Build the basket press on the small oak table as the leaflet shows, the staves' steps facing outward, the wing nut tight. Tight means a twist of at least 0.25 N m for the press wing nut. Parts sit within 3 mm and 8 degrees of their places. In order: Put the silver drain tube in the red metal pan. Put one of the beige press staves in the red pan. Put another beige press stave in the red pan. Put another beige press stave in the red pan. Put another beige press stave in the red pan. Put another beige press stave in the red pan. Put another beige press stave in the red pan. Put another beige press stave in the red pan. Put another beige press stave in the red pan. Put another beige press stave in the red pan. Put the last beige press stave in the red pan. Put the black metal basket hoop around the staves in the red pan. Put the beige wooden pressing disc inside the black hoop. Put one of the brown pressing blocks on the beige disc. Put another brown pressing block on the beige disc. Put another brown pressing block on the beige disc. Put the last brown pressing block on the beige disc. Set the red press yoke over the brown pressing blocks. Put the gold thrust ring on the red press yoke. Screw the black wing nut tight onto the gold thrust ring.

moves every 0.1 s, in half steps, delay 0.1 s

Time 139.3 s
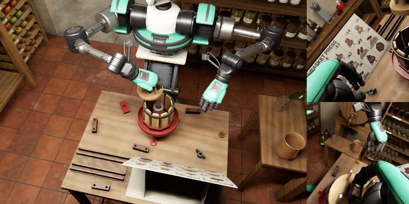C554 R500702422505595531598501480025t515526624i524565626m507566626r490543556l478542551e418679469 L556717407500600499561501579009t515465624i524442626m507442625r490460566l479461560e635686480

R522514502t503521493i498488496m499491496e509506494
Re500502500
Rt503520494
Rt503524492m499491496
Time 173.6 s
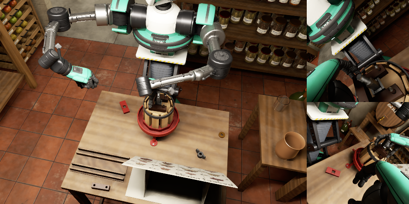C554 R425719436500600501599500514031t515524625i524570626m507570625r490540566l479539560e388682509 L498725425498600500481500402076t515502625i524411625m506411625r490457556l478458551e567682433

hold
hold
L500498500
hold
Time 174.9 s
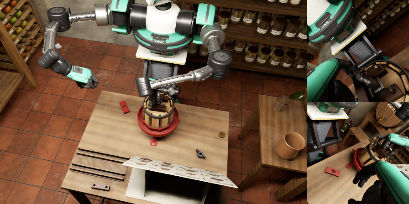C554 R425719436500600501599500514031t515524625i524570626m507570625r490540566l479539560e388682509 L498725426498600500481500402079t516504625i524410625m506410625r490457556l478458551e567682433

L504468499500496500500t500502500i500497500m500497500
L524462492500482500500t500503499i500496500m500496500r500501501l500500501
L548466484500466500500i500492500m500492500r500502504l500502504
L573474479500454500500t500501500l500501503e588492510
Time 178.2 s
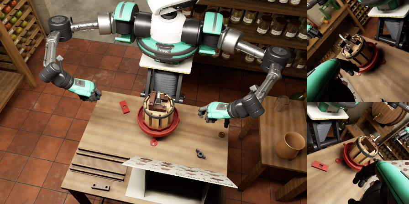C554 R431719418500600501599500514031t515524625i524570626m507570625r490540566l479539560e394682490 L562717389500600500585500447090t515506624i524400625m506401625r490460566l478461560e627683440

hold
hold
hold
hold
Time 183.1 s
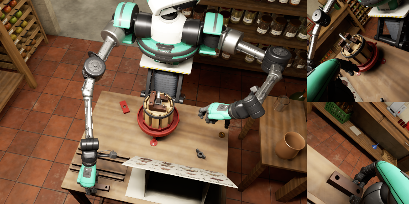C554 R435781342499600500484500401017t515532624i524564625m506564625r491541557l479541552e434701445 L562717388500600500585500447090t515506624i524400625m506401625r490460566l478461560e627683440

R519444528500484500500
R536426545500474500500r500501499l500501499e437426531
R554418561500468500500
R567416569502462498500
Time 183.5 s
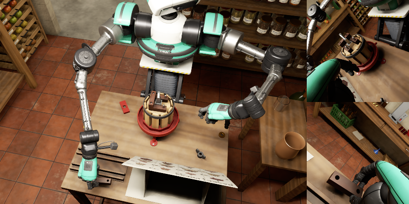C554 R438770347499600500494500400017t515532624i524564625m506564625r490542556l478542551e424691450 L562717388500600500585500447090t515506624i524400625m506401625r490460566l478461560e627683440

R573422570502460498500
R577424569502458498500
R581426568502456500500e471462535
R583428568502454500500e479468529
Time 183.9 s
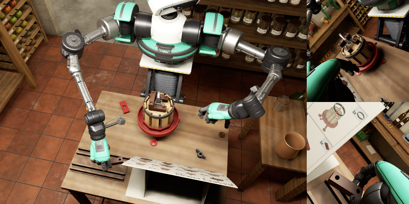C554 R453754361499600499521500402017t515532624i524564625m506564625r490542556l478542551e413679459 L562717389500600500585500447090t515506624i524400625m506401625r490460566l478461560e627683440

R585430568502454498500e486474524
R587432567502456498500e491480517
R589436567502456498500e499482508
R590436563502456500500
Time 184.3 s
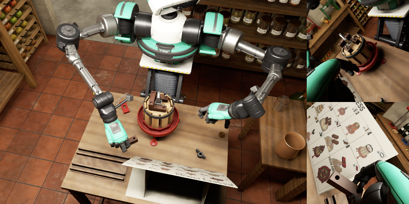C554 R470739375499600500551500414017t515532624i524564625m506564625r490542556l478542551e410673464 L562717389500600500585500447090t515506624i524400625m506401625r490460566l478461560e627683440

R592436564502456500500
R596440564502454498500
R596442564500454498500
R595448568500454498500e524482482
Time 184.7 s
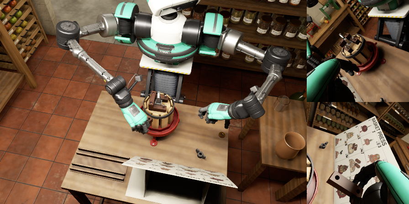C554 R489727388499600500575501434017t515532624i524564625m506564625r490542556l478542551e411670464 L562717388500600500585500447090t515506624i524400625m506401625r490460566l478461560e627683440

R592456574502454500500
R580472584502456500500
R561492588502458498500
R536508572500466498500
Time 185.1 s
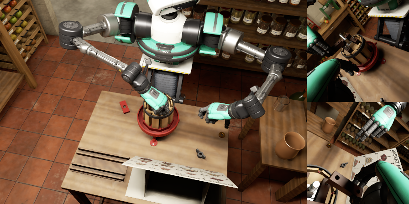C554 R507718404499600500592501461017t515532624i524564625m506564625r490542556l478542551e416667460 L562717388500600500585500447090t515506624i524400625m506401625r490460566l478461560e627683440

R516516548500476498500e496512499
R504512523500488498500e498504502
R501504508502496500500
hold
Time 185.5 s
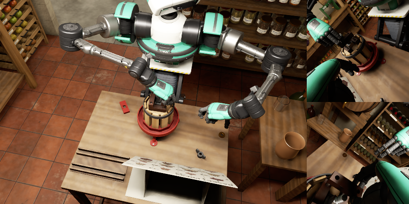C554 R512720415500600500598500478017t515532624i524564625m506564625r490542556l478542551e415669460 L562717389500600500585500447090t515506624i524400625m506401625r490460566l478461560e627683440

hold
hold
R500502500502496500500
R500506500502494500500
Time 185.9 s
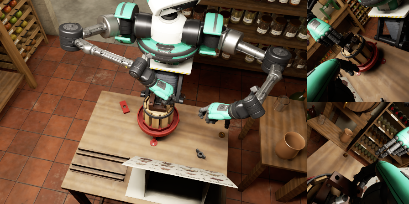C554 R512720415499600500598501479017t515532624i524564625m506564625r490542556l478542551e415669460 L562717388500600500585500447090t515506624i524400625m506401625r490460566l478461560e627683440

R500508500502494500500
R500508502502496500500
R500508502
R500510500
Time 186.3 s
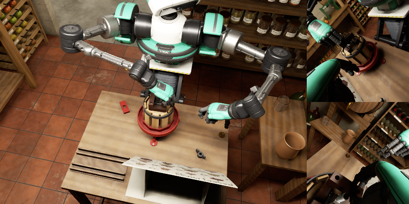C554 R512721415499600502598501482017t515532624i524564625m506564625r490542556l478542551e416670459 L562717388500600500585500447090t515506624i524400625m506401625r490460566l478461560e627683440

R500510500
R500508500
R500506500
hold
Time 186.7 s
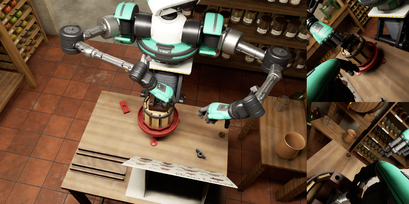C554 R512723415499600502598501483017t515532624i524564625m506564625r490542556l478542551e416671458 L562717388500600500585500447090t515506624i524400625m506401625r490460566l478461560e627683440

hold
hold
R500506502
R500514502
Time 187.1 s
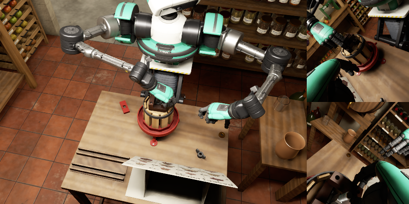C554 R512724415499600502598501483017t515532624i524564625m506564625r490542556l478542551e416671458 L562717389500600500585500447090t515506624i524400625m506401625r490460566l478461560e627683440

R500516500
R500512500
R500506500
hold
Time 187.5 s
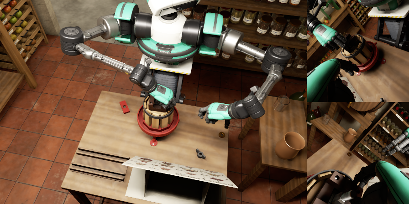C554 R512727415499600502598501483017t515532624i524564625m506564625r490542556l478542551e416673458 L562717388500600500585500447090t515506624i524400625m506401625r490460566l478461560e627683440

hold
Rt501512496i499494498m500495498
R500498500t500504499i500498499m500498499
Rt500499500i500501500m500501500
R500494500t500499500i500501500m500501500
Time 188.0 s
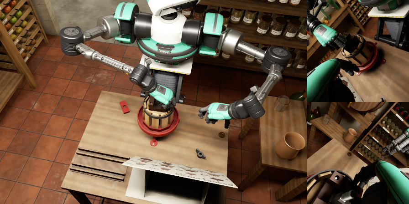C554 R512727415499600502598501483018t515531624i524564625m506564625r490542556l478542551e416673458 L562717388500600500585500447090t515506624i524400625m506401625r490460566l478461560e627683440

R500482500t500498500i500502500m500502500
R494468499500498500500t500498500i500502500m500502500
R469462494500492500500t500493500i500506500m500506500r500499502l500499501e487490516
R439464491500486500500t500488500i500511500m500511500r500497503l501498504
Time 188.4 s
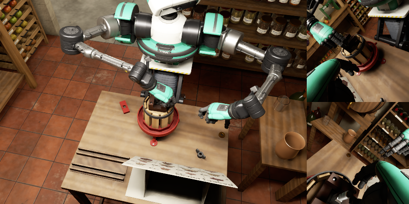C554 R511723415499600502599501484023t515528624i524567625m506567625r490542556l478542551e416672459 L562717388500600500585500447090t515506624i524400625m506401625r490460566l478461560e627683440

R409472498500480500500t500485500i500514500m500514500r500498506l500499503
R390484512500476500500i500510500m500510500l501498505
R390508537500474500500r500500503l500500503e443530565
R402532557500474500500r500500502l500500503e446530574
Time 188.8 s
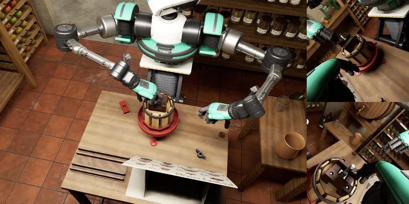C554 R492718415500600501600501498052t515514624i524581625m506581625r490540562l478540556e407675466 L562717388500600500585500447090t515506624i524400625m506401625r490460566l478461560e627683440

R418556568502476500500r500500502l500500502e452532575
R433574569502478500500r500500502
R445588567502478500500r500500502
R454596565502480500500r500500502l500500501
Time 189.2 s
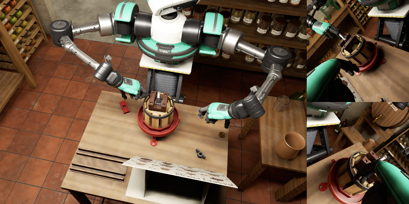C554 R475730429500600501599500515054t515512624i524581625m506581625r490540564l478540558e397682482 L562717389500600500585500447090t515506624i524400625m506401625r490460566l478461560e627683440

R458600562502482500500
R461600558500482500500
R463602556500482500500l501499501e487522547
R466602555500484500500e493520537
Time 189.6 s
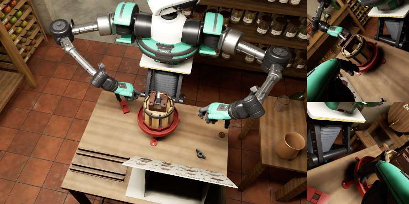C554 R467751441500600501596499528054t515512624i524581625m506581625r490540566l478540559e393690494 L562717388500600500585500447090t515506624i524400625m506401625r490460566l478461560e627683440

R469600549500488500500e497520530
R474596542500490500500
R481574527500492500500
R489550514500494500500
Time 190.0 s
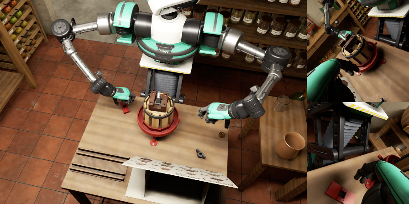C554 R460772451501600501593499537054t515512624i524581625m506581625r490540566l479539560e391694500 L562717389500600500585500447090t515506624i524400625m506401625r490460566l478461560e627683440

R497524504
R500508500
hold
hold
R502514502
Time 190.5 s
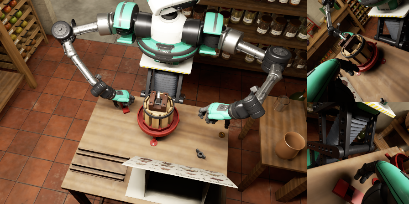C554 R460776452501600501592499538054t515512624i524581625m506581625r490540566l479539560e392696500 L562717388500600500585500447090t515506624i524400625m506401625r490460566l478461560e627683440

R504530503
R504536503
R504530503
R502518500
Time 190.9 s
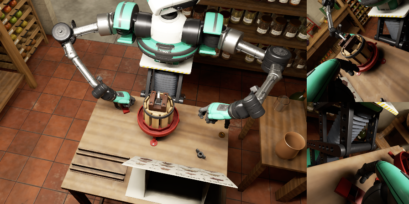C554 R460781453501600501592499538054t515512624i524581625m506581625r490540566l479539560e392697498 L562717388500600500585500447090t515506624i524400625m506401625r490460566l478461560e627683440

hold
R500504502
hold
R500502502t500503500i500497500m500498500
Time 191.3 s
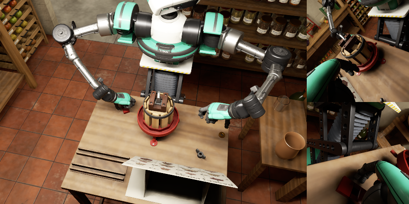C554 R460783453500600501592500538054t515512624i524581625m506581625r490540566l479539560e392698498 L562717389500600500585500447090t515506624i524400625m506401625r490460566l478461560e627683440

Rt500509500i500491500m500492500
R500498502t500512500i500488500m500489500
Rt500512500i500488500m500489500
Rt500511500i500494500m500490500
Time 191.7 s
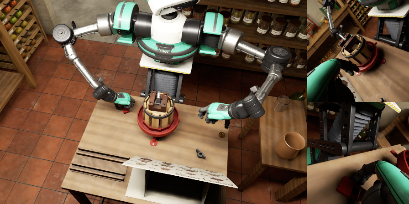C554 R460783453500600501592500538042t515517624i524573625m506575625r490540566l479539560e392698498 L562717388500600500585500447090t515506624i524400625m506401625r490460566l478461560e627683440

R500500500t500504500i500499500m500496500
Rt500499500m500501500
Rt501507498i499495499m500497498r500501499l500500499
Rt501515496i498491498m500493497r500500497l500500497
Rt502521495i498489498m500490497l501500497
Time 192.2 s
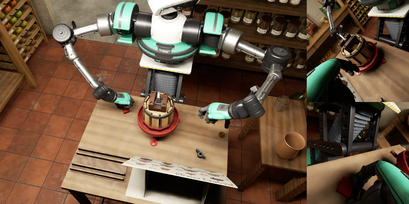C554 R460783453501600501592499538031t515523624i524568625m506569625r490540565l479539559e392698498 L562717389500600500585500447090t515506624i524400625m506401625r490460566l478461560e627683440

Rr500500497
Rt502520494i499489497m500490497r500500497l501501497
hold
Ri499489497r500500497
